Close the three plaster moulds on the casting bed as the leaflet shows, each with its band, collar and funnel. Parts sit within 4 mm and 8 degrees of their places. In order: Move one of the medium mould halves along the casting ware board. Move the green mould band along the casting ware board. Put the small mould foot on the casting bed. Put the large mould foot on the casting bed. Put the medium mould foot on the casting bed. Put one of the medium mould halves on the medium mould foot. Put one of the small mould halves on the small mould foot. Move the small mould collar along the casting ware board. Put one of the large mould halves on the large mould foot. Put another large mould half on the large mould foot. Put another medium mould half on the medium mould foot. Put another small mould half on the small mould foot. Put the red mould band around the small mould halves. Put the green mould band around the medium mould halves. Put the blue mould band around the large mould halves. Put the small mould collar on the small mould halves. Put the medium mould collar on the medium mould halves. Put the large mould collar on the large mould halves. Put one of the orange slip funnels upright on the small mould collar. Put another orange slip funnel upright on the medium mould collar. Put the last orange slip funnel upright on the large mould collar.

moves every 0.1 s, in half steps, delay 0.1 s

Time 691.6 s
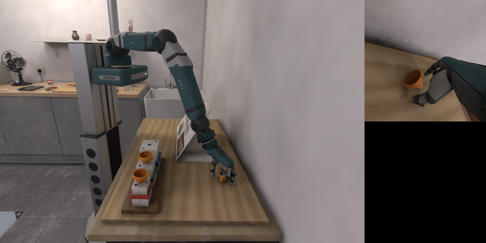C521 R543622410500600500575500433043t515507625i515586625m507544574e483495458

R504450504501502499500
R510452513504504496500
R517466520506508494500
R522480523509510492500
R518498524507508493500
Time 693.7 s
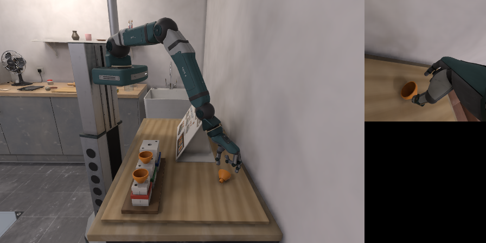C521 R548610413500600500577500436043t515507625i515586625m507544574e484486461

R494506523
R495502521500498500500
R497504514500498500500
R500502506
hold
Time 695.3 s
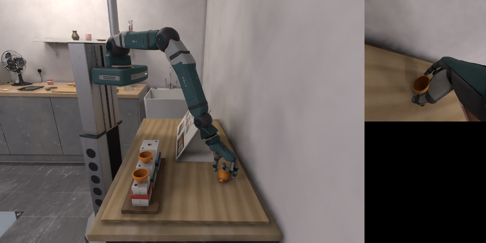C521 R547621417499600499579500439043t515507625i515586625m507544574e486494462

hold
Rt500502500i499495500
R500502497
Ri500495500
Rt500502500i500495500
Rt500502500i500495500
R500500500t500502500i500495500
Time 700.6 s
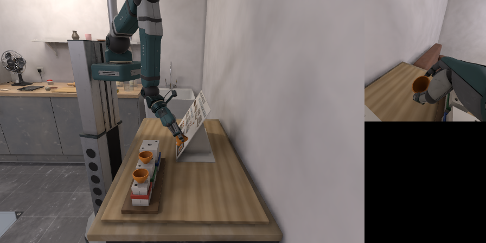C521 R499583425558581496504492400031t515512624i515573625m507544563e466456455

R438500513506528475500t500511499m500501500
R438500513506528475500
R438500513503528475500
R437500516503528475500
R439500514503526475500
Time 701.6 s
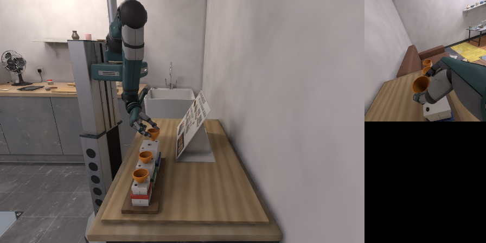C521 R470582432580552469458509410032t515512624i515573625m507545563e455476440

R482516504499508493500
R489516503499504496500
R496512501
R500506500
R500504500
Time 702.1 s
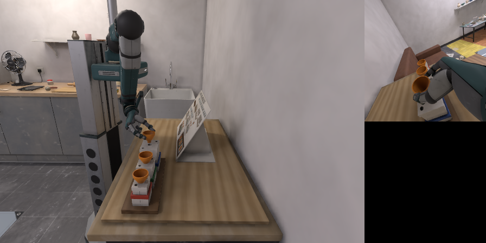C521 R465585433580547463453512412032t515512624i515573625m507545563e453483438

hold
hold
hold
R501504499504502499500
R500506497507502499500
R500506497508502500500
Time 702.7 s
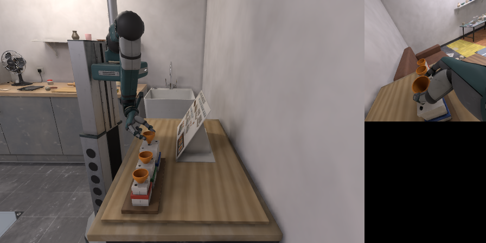C521 R465586433580547463453513413032t515512624i515573625m507545563e453484438

R501506499
R501506499503500500500
R501506499503500500500
R500506500
R500508500
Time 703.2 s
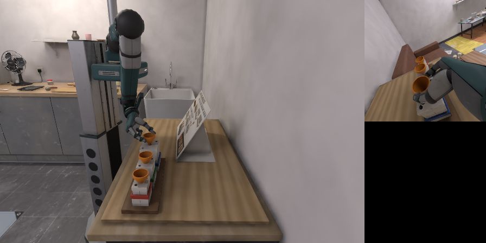C521 R466588432580548465452517414032t515512624i515573625m507545563e453483438

hold
hold
hold
R500504500
R500508500
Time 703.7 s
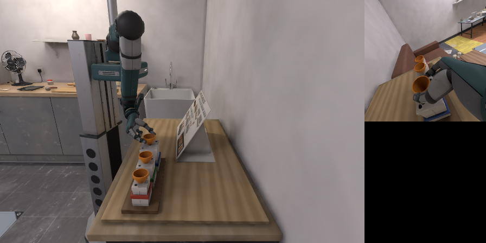C521 R466589432580548465452517414031t515512624i515573625m507545563e454484438

R500508500
R500506500
hold
hold
hold
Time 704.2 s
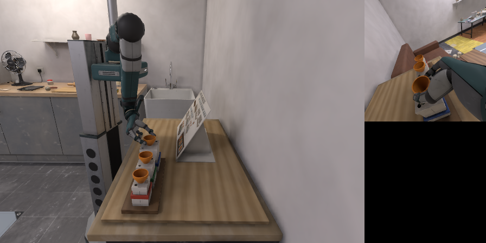C521 R466591432580548465452517414031t515512624i515573625m507545563e454485438

Rt500506500i501495500
Rt500501500i500499500
Rt500498500i500502500
Rt500496500i500504500
Rt500494500i500510500m500499503
Ri500510500m500499506
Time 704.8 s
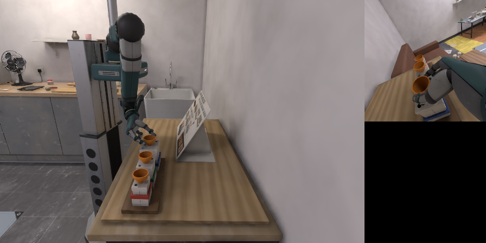C521 R466591432580548465452517414036t514509624i515576625m507545563e454485438

Rt501500500i500506500
Rt501503500m500500506
R500492500m500500506
R500478500
R499464499
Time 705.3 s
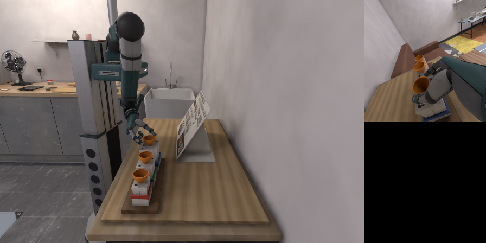C521 R466589432580548465452517414040t515509624i515584625m507544573e454485438

R499454499
R495458491501502504500
R488474479503502509500
R479486464505504514500
R467490448508504520500
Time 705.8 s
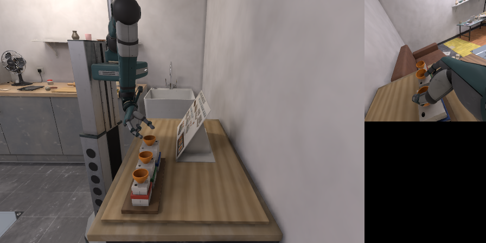C521 R464581429578552465450516415040t515509624i515584625m507544574e451472439

R453486440512504527500
R440482438516504531500
R429478444521502533500
R420478452522502532500
R413478464523500530500
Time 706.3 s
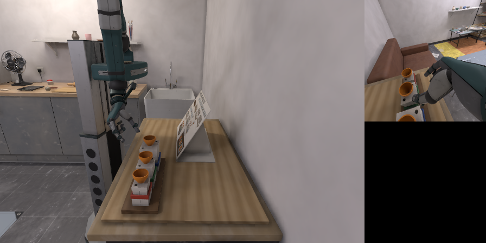C521 R449577415561574471444514418040t515509624i515584625m507544574e436451444

R408478480525498529500
R408480494526498525500
R415482504524498519500
R429488510520500515500
R442492512515500510500
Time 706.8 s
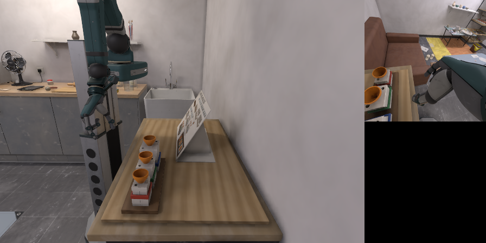C521 R427573413544589490441519421039t515509624i515584625m507544574e420435454

R457500511510500507500
R472506508507500504500
R484510504
R493506501
hold
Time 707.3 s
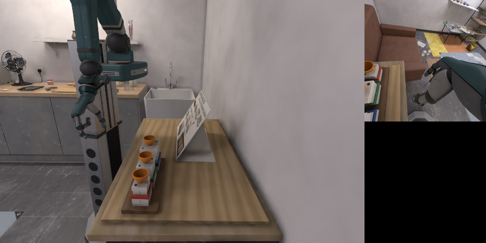C521 R419574415540592496440523423039t515509624i515584625m507544574e414433457

hold
hold
hold
hold
hold
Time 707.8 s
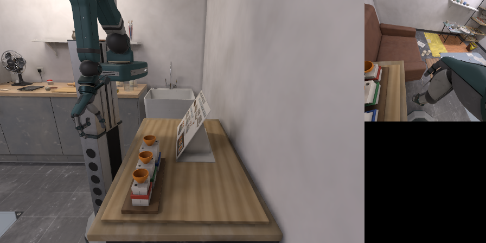C521 R419574415540592496440522423039t515509624i515584625m507544574e414433456

hold
hold
hold
hold
hold
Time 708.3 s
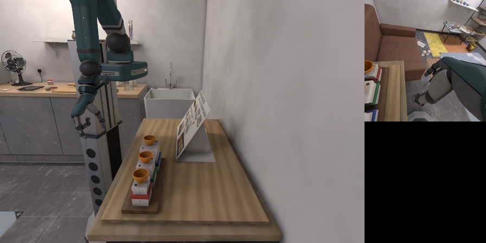C521 R419574415540592496440522423039t515509624i515584625m507544574e414433456

done
